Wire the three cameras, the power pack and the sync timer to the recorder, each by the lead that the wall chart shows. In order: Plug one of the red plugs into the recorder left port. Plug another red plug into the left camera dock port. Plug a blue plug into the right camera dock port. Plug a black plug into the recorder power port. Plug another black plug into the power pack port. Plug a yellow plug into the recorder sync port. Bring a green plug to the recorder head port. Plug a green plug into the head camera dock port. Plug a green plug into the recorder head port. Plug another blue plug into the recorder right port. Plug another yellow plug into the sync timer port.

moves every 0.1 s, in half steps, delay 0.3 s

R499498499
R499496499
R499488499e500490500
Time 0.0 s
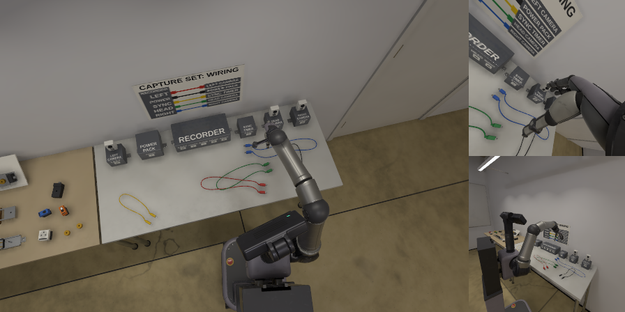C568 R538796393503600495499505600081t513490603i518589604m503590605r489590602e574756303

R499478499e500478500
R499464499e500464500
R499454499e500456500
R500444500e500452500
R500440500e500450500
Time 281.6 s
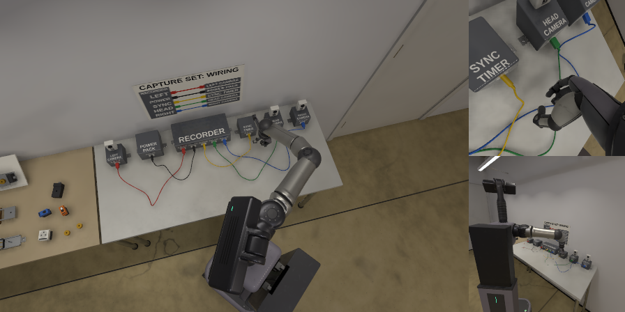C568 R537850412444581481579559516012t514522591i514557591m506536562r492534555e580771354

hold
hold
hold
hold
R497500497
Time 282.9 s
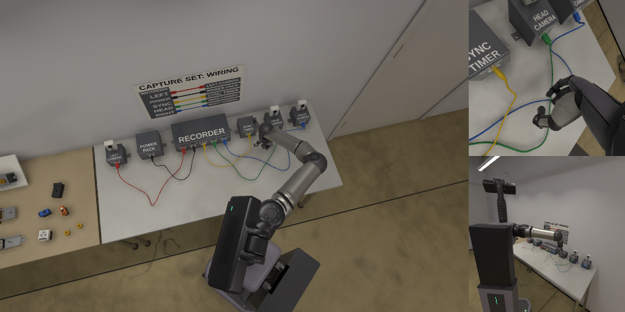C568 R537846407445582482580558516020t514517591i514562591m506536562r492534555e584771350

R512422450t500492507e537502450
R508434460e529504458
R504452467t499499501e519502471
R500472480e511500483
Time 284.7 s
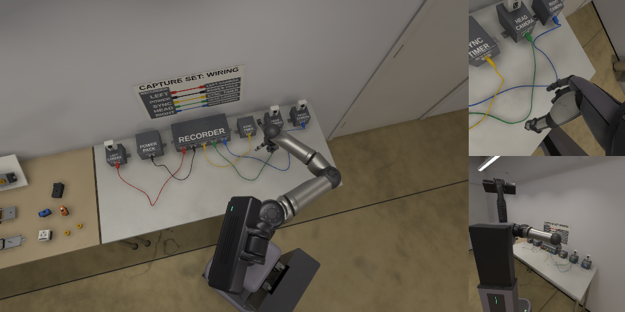C568 R540826395446582481580557516048t513498604i513581605m506536562r492534555e594771337

done
